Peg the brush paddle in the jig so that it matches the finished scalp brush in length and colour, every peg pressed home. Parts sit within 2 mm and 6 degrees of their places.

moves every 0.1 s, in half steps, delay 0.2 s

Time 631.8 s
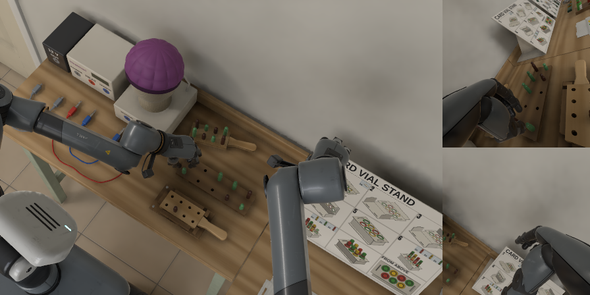C565 R573741353500600500553500585096t517487622i529606623m506607625r482607621e545706243 L507837393508600499403507478016t517469624i525437625m506437624r487459576e392772399

Lr500498505
Lr500497505
Lr500497505
Lr500499503
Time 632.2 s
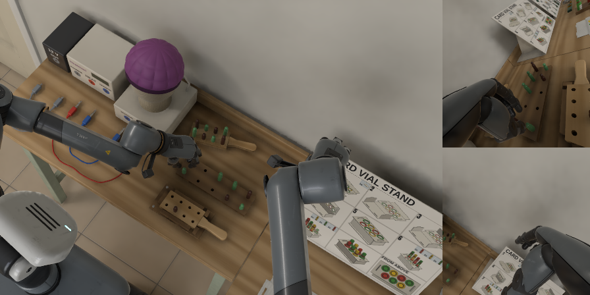C565 R573741353500600500553500585096t517487622i529606623m506607625r482607621e545706243 L507837393508600499403507478016t517469624i525437625m506437624r487456582e392772399

Lr500504500
Lr500496504
Lr500496505
Lr500496505
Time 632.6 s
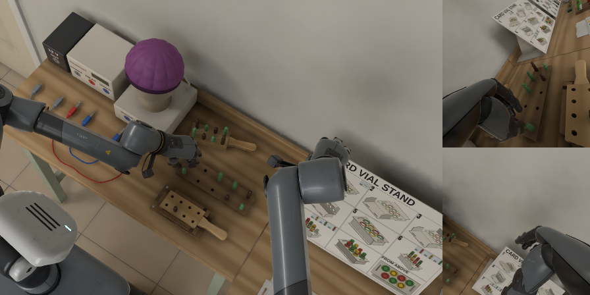C565 R573741353500600500553500585096t517487622i529606623m506607625r482607621e545706243 L507837393508600499403507478016t517469624i525437625m506437624r487455587e392772399

Lr500496504
Lr500496504
Lr500496504
Lr500495504
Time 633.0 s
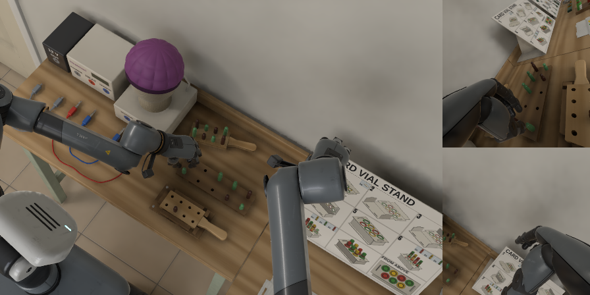C565 R573741353500600500553500585096t517487622i529606623m506607625r482607621e545706243 L507837393508600499403507478016t517469624i525437625m506437624r487451593e392772399

Lr500495504
Lr500495504
Lr500495504
Lr500495503
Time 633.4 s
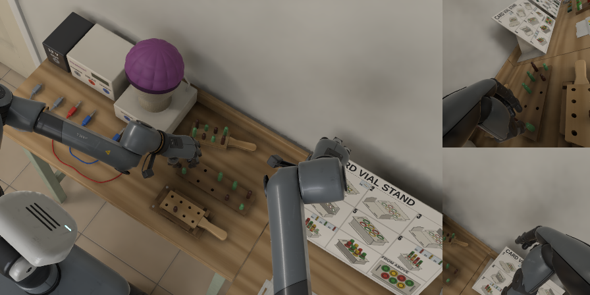C565 R573741353500600500553500585096t517487622i529606623m506607625r482607621e545706243 L507837393508600499403507478016t517469624i525437625m506437624r486444598e392772399

Lr499492505
Lr499491504
Lr499491504
Lr499491503
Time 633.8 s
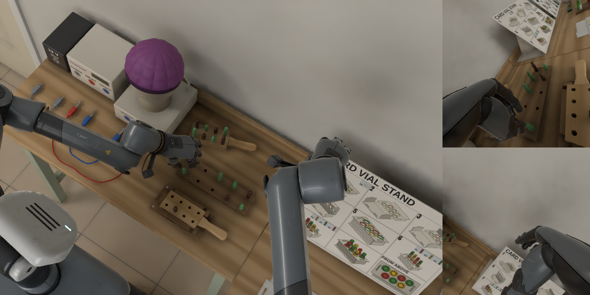C565 R573741353500600500553500585096t517487622i529606623m506607625r482607621e545706243 L507837393508600499403507478016t517469624i525437625m506437624r486437603e392772399

Lr499490503
Lr499490502
Lr499490502
Lr499493502
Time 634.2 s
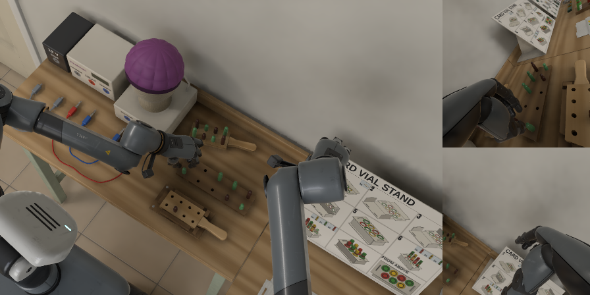C565 R573741353500600500553500585096t517487622i529606623m506607625r482607621e545706243 L507837393508600499403507478016t517469624i525437625m506437624r485425608e392772399

Lr501505503
Lr500504503
Lr499493501
Lr499489501
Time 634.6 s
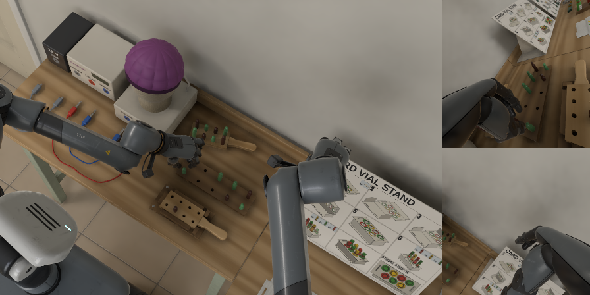C565 R573741353500600500553500585096t517487622i529606623m506607625r482607621e545706243 L507837393508600499403507478016t517469624i525437625m506437624r484417611e392772399

Lr499489500
Lr499489500
Lr499489499
Lr499489498
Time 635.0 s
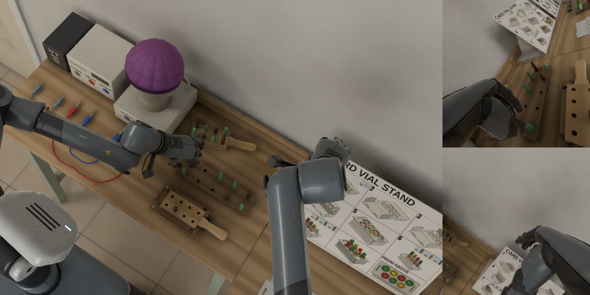C565 R573741353500600500553500585096t517487622i529606623m506607625r482607621e545706243 L507837393508600499403507478016t517469624i525437625m506437624r483410613e392772399

Lr499489498
Lr499489497
Lr499490498
Lr499493498
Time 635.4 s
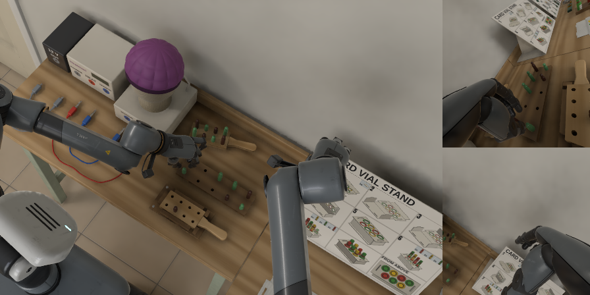C565 R573741353500600500553500585096t517487622i529606623m506607625r482607621e545706243 L507837393508600499403507478016t517469624i525437625m506437624r482395611e392772399

hold
L500502500r500497500
L500508500
L500512500r500498500
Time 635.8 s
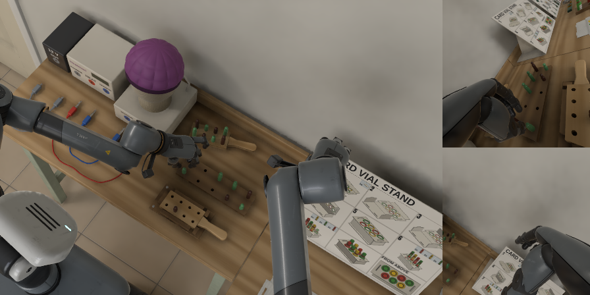C565 R573741353500600500553500585096t517487622i529606623m506607625r482607621e545706243 L507837393508600499403507478016t517469624i525437625m506437624r481385609e392772399

L500512500r500497500
L500510500
L500510500r500497500
L500510500r500497499
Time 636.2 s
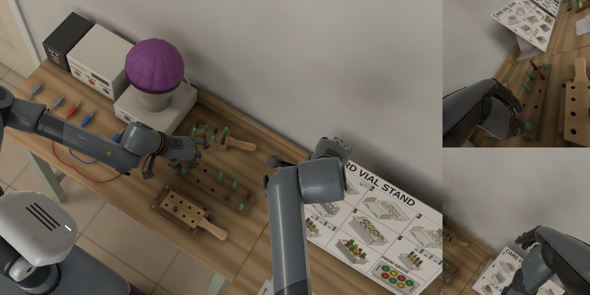C565 R573741353500600500553500585096t517487622i529606623m506607625r482607621e545706243 L507839393507600499403507478016t517469624i525437625m506437624r481381609e392774399

L499512502r500497499
L500512500r500497499
L498512499
L498512499r500498500
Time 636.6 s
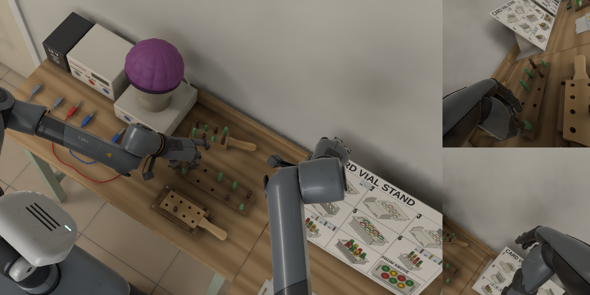C565 R573741353500600500553500585096t517487622i529606623m506607625r482607621e545706243 L507841393508600499403507478016t517469624i525437625m506437624r480378608e393775398

L500512500r500498500
L500510500r500498499
L500510500r500497499
L500510500
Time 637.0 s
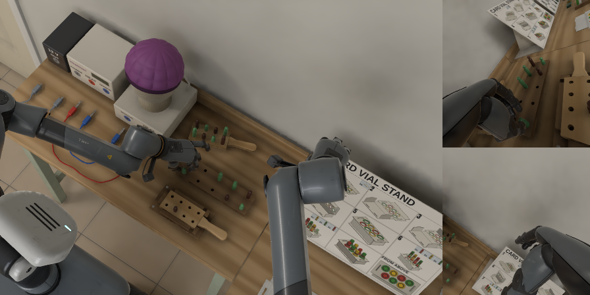C565 R573741353500600500553500585096t517487622i529606623m506607625r482607621e545706243 L507844393507600499403507478016t517469624i525437625m506437624r480375608e393777398

L500510500
L498512499r500498499
L498512499r500498499
L500510500r500498499
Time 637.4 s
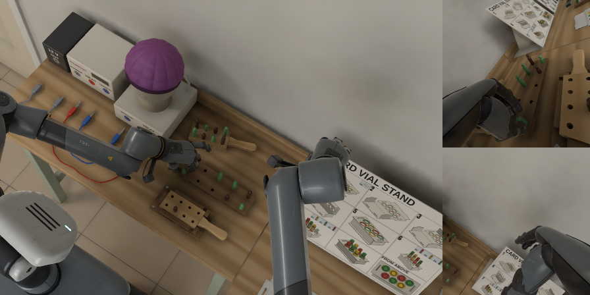C565 R573741353500600500553500585096t517487622i529606623m506607625r482607621e545706243 L507846393508600499403507478016t517469624i525437625m506437624r480372607e393778397

L500510500r500498499
L500512500
L500512500r500498500
L500508500r500498500
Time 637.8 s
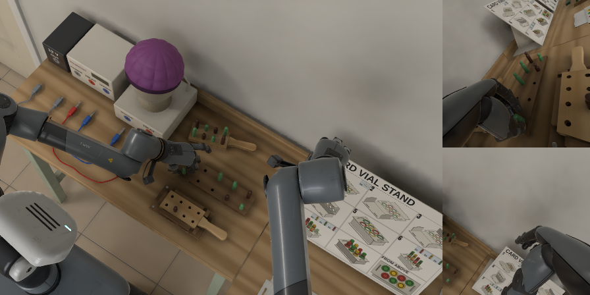C565 R573741353500600500553500585096t517487622i529606623m506607625r482607621e545706243 L507849393507600499403507478016t517469624i525437625m506437624r480369606e393779397

Lr500498499e504494502
Lr500497498
hold
Lt500498500i500501500m500501500r500498499
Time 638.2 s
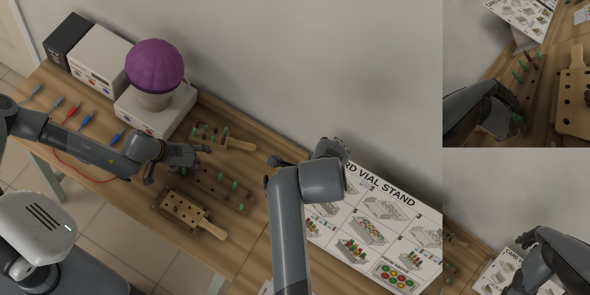C565 R573741353500600500553500585096t517487622i529606623m506607625r482607621e545706243 L507850393507600499403507478016t517469624i525437625m506437624r479367605e394780396

Lt502488498i499507498m500507497r500498499
Lt502487498r500498499
Li499507498m500507498r500498499
Lt503485495i499506498m500506498r500498498
Lm500506498r500498498
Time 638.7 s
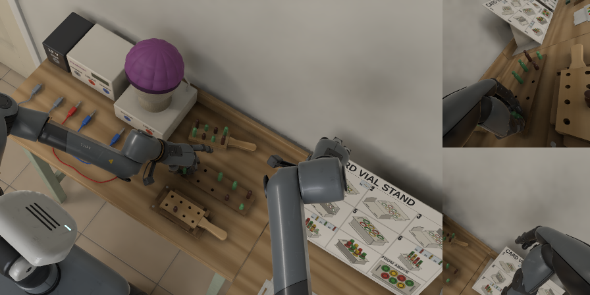C565 R573741353500600500553500585096t517487622i529606623m506607625r482607621e545706243 L507850393507600499403507478005t518463623i525441624m506441623r479363603e394779396

Lt503484495m500507497r500498498
Lm500507496r500499500
Lt502484495m500508496r500499500
Lr500499499
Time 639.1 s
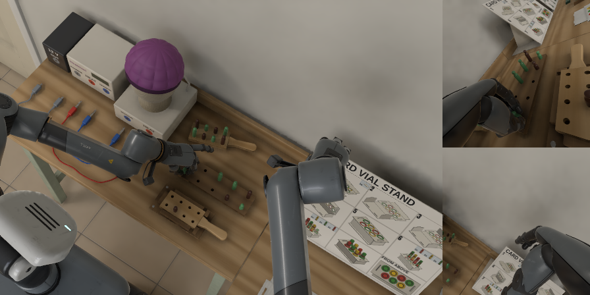C565 R573741353500600500553500585096t517487622i529606623m506607625r482607621e545706243 L507850393507600499403507478003t520461623i525442623m506443623r479361601e394779396

hold
hold
Lt498511502i500501500m500507497r500499499
Lt498514502i500501500r500499500
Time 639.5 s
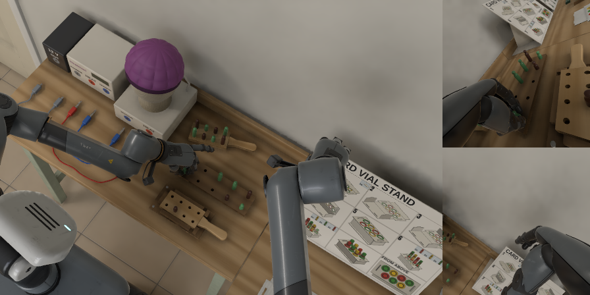C565 R573741353500600500553500585096t517487622i529606623m506607625r482607621e545706243 L507850393507600499403507478002t521461624i525441624m506443622r479359600e394779396

Lt497514502i500499500m500507496
Lt498512500i500499500m500507496r500499499
Lm500505498r500498498
Lt500500499m500501501
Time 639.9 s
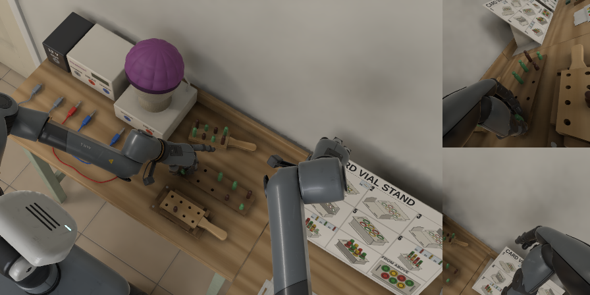C565 R573741352500600500553500585096t517487622i529606623m506607625r482607621e545706243 L507850393508600499403507478010t519472626i525442624m506450619r478358599e394779397

Lt501490499m500498502
Lt502488499
hold
Lt502486498
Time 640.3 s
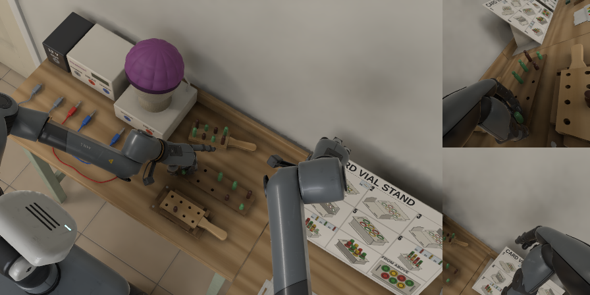C565 R573741353500600500553500585096t517487622i529606623m506607625r482607621e545706243 L507850393507600499403507478012t518475625i525441624m506453619r478356597e394779397

Lt502484497
Lt501484496m500499500
Lt500486497
Lt500492498m500499501
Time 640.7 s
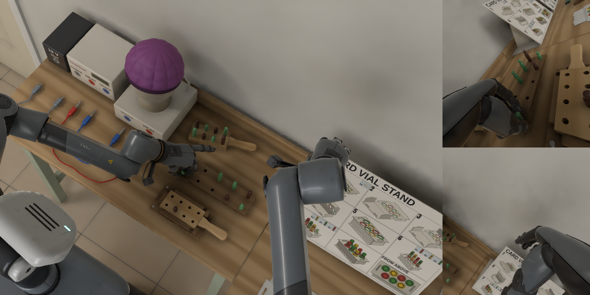C565 R573741352500600500553500585096t517487622i529606623m506607625r482607621e545706243 L507850393507600499403507478005t521468625i525441624m506452619r478356597e394779396

Lt499498499m500499500
Lt498505500
Lt498507500m500501499
Lt498507500m500501500
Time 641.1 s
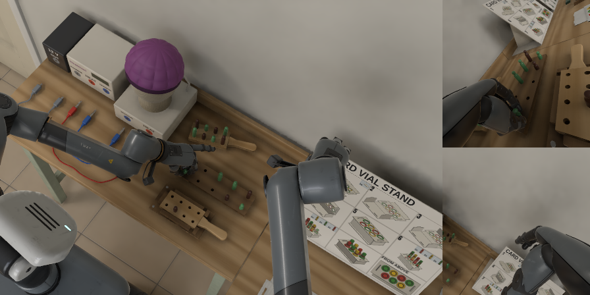C565 R573741353500600500553500585096t517487622i529606623m506607625r482607621e545706243 L507850393507600499403507478001t521462624i525438624m506450620r478356597e394779397

Lt499505500
Lt500499500m500501501
Lt500497500
Lt500496500m500500501
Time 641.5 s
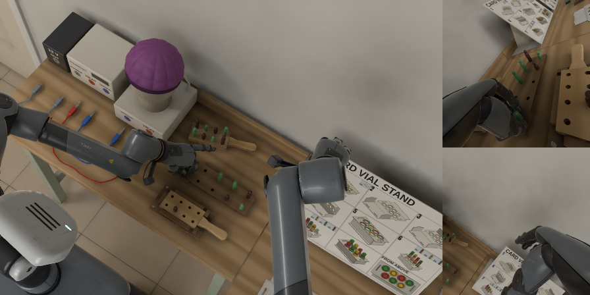C565 R573741353500600500553500585096t517487622i529606623m506607625r482607621e545706243 L507850393507600499403507478007t519469624i525440624m506451619r478356597e394779397

Lm500499500
Lt501495499
Lt500504500i500496500m500494502
Lt499507500m500493503
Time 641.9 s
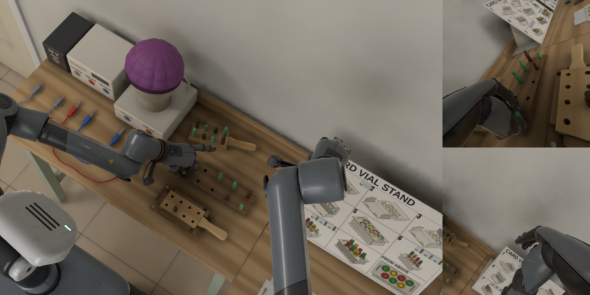C565 R573741352500600500553500585096t517487622i529606623m506607625r482607621e545706243 L507850393508600499403507478004t519467624i525441624m506452620r478356597e394779397

Li500496500m500493503
Lt500502500m500494502
Lt500498500i500499501m500494502
Lt500496500i500501501m500494502
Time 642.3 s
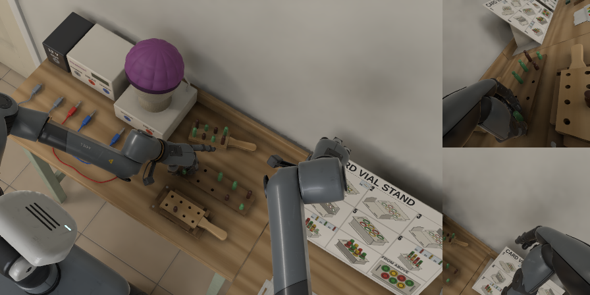C565 R573741353500600500553500585096t517487622i529606623m506607625r482607621e545706243 L507850393507600499403507478015t519472624i525437624m506445623r478356597e394779397

Lm500496501
hold
hold
hold
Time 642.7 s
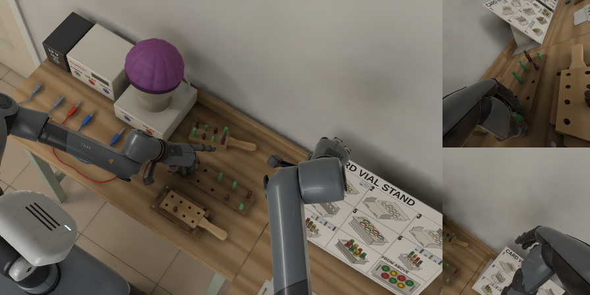C565 R573741353500600500553500585096t517487622i529606623m506607625r482607621e545706243 L507850393507600499403507478015t519469624i525437625m506437625r478356597e394779396

Lt502492499i500504500m500504500
hold
Li500504500m500504500
Lt501496499i500504500m500505500
Lt501492498
Lt501491497i500504499m500504500
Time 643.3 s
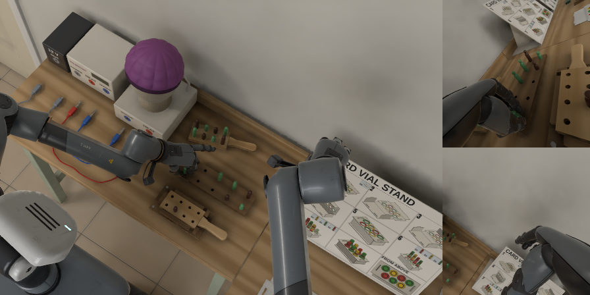C565 R573741353500600500553500585096t517487622i529606623m506607625r482607621e545706243 L507850393507600499403507478006t521463624i525440625m506440625r478356597e394779396

Lt501491497i500504500m500505499
Lm500506498
Lt501491497m500508496
hold
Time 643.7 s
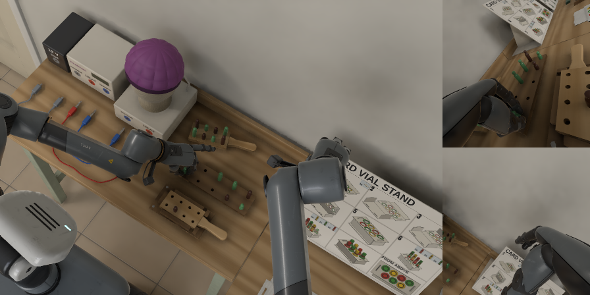C565 R573741353500600500553500585096t517487622i529606623m506607625r482607621e545706243 L507850393508600499403507478003t521461623i525441626m506442626r478356597e394779397

hold
L500494500
L500484500
L500474500
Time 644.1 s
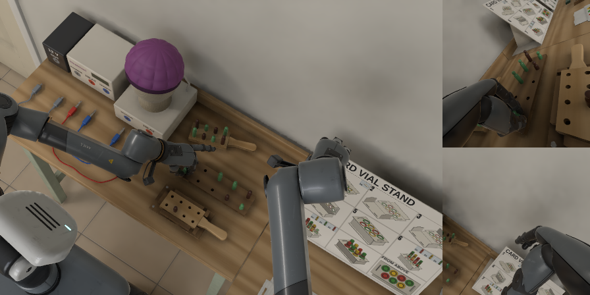C565 R573741353500600500553500585096t517487622i529606623m506607625r482607621e545706243 L507850393508600499403507478001t523461623i524441626m506445625r478356597e394779397

L500468500
L500464500
L499464502
L500472500
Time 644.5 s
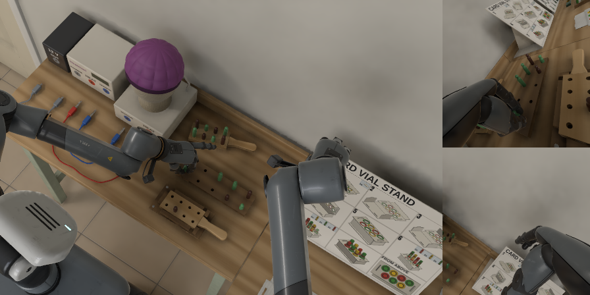C565 R573741353500600500553500585096t517487622i529606623m506607625r482607621e545706243 L507845393508600499403507478001t523461623i524441626m506445625r478356597e393777398

L500482500
L500490500
hold
hold
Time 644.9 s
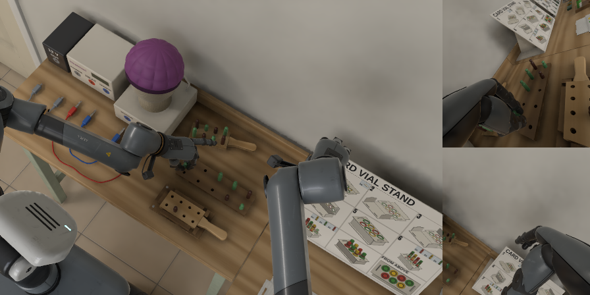C565 R573741353500600500553500585096t517487622i529606623m506607625r482607621e545706243 L507839393508600499403507478001t523461623i524441626m506445625r478356597e392774399

hold
L499500490499504497500
L496500477500508496500
L494500469500510496500
L494500465499512493500
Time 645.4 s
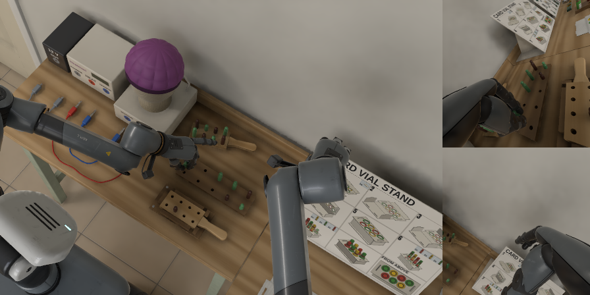C565 R573741353500600500553500585096t517487622i529606623m506607625r482607621e545706243 L507839392508600499403508479001t523461623i524441626m506445625r478356597e392773399

L493500458499516490500
L493500451499518490500
L492502448499518490500
L492504448499518490500
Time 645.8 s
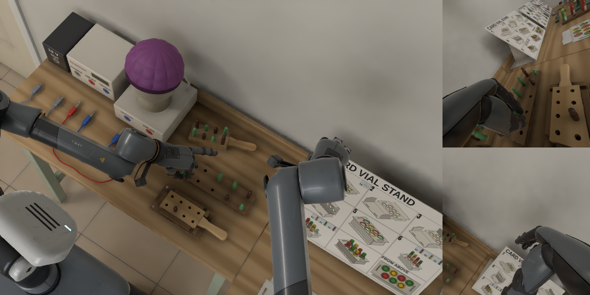C565 R573741353500600500553500585096t517487622i529606623m506607625r482607621e545706243 L507839385514599498402513488001t523461623i524441626m506445625r478356597e389775398

L493508455500518491500
L494510465499514493500
L496514475498510495500
L498518483500506496500
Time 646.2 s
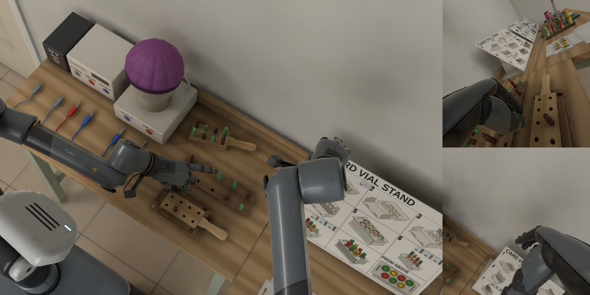C565 R573741352500600500553500585096t517487622i529606623m506607625r482607621e545706243 L505839374520598496402520501001t523461623i524441626m506445625r478356597e387778396

L500520491
L500516496
hold
L500504500
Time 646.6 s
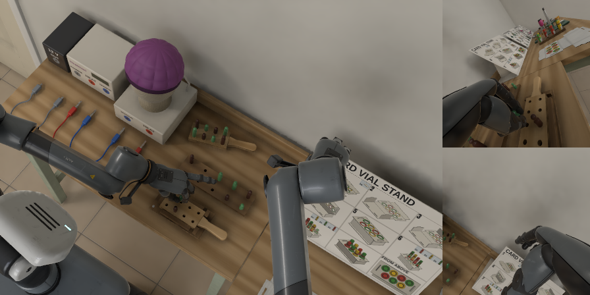C565 R573741353500600500553500585096t517487622i529606623m506607625r482607621e545706243 L505843370523597495403523506001t523461623i524441626m506445625r478356597e386782394

hold
hold
hold
L500502500
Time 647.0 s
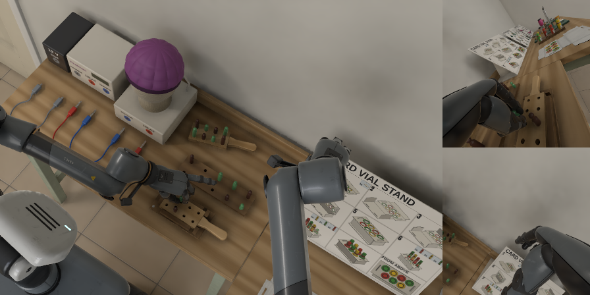C565 R573741353500600500553500585096t517487622i529606623m506607625r482607621e545706243 L505844370523597495403523506001t523461623i524441626m506445625r478356597e386782393

L498504499
L498504499498502499500
L500504500
L500506500500500500500
L501506498
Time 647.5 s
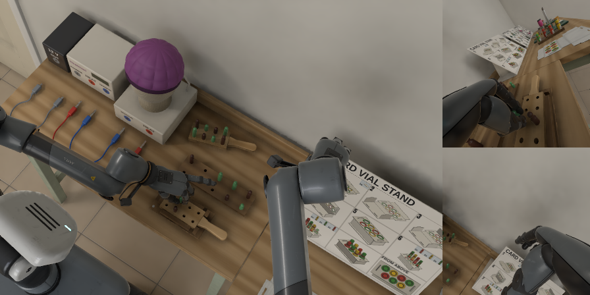C565 R573741352500600500553500585096t517487622i529606623m506607625r482607621e545706243 L505845370523597494403524507001t523461623i524441626m506445625r478356597e386783393

L500504500
L500504500
L500504500
L500504500
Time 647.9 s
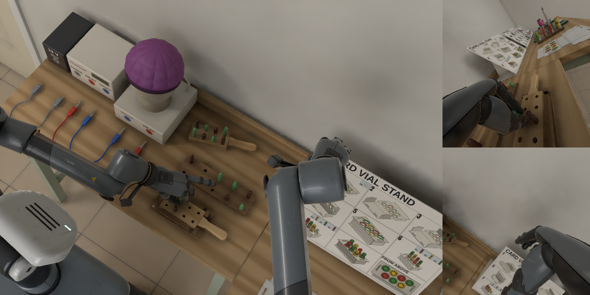C565 R573741353500600500553500585096t517487622i529606623m506607625r482607621e545706243 L505846369523597494403523507001t523461623i524442626m506445625r478356597e386783393

L500504500
L500504500
L500504500
hold
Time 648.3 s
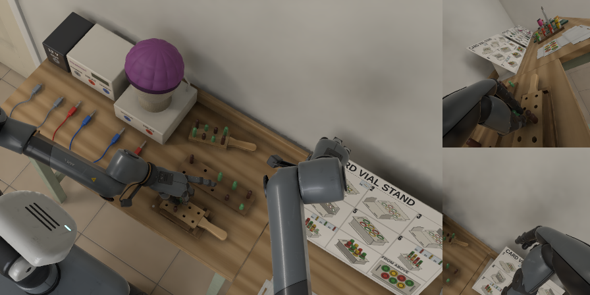C565 R573741352500600500553500585096t517487622i529606623m506607625r482607621e545706243 L505847369523597494403524507001t523461623i524442626m506445625r478356597e386784393

hold
L500504500
L500506500
L500510500
L499510502t498500500m500499500e502502501
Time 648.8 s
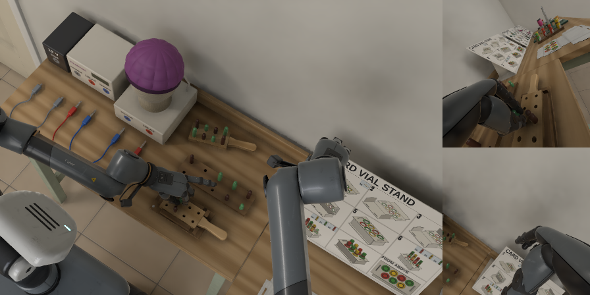C565 R573741352500600500553500585096t517487622i529606623m506607625r482607621e545706243 L505847369523597494403524507000t523460623i524441626m506445624r478356597e386784393

L499512502t498499499
L499512502t498498499m500498501
L499512502t498496498m500499501
L499512502t499494498m500501501
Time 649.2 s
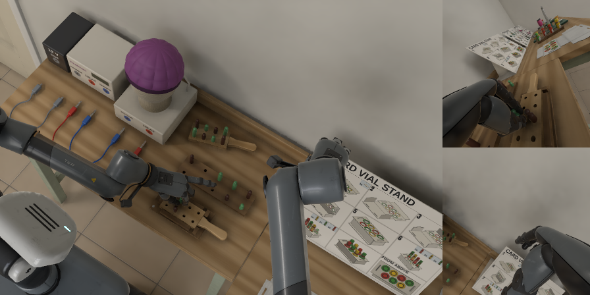C565 R573741352500600500553500585096t517487622i529606623m506607625r482607621e545706243 L505848369524597494403524507002t523461623i524442626m506444624r478356597e386784393

L499512502t499493498m500503500
hold
hold
hold
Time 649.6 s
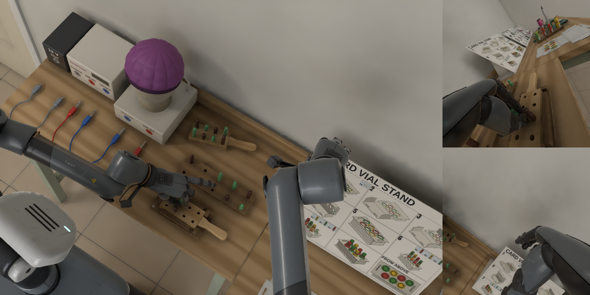C565 R573741352500600500553500585096t517487622i529606623m506607625r482607621e545706243 L505848369524597494403524507000t523459622i525441626m506443626r478356597e386785393

L502504501t499501500i500502499m500501499
L502498501t500501500i500501500m500501500
Li500499500m500499500
Lt500501500i500498500m500498500
Lt500502500i500497500m500497500
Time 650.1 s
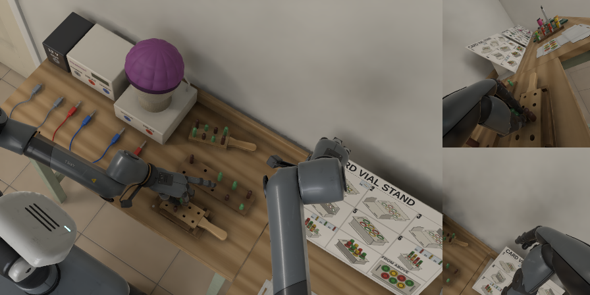C565 R573741352500600500553500585096t517487622i529606623m506607625r482607621e545706243 L505848369523597494403524507002t524460622i525441626m506442626r478356597e386784393

Lt499503500i500497500m500496500r500504504
Lt496508501i500496499m500495499r505554523
Lt494509502i500498499m500498499r509594502
L500496500502496505500t493510502i500500499r507588477
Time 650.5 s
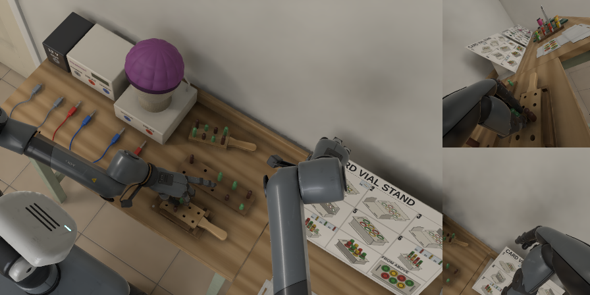C565 R573741352500600500553500585096t517487622i529606623m506607625r482607621e545706243 L505848370523597494403523507007t524462622i525438626m506439626r478357598e386784393

L501496498502492513500t494510501r503547465
L504496497501490514500t496509501
L505494498501490514500r500504493
L505492498503490515500t499502500r500502494
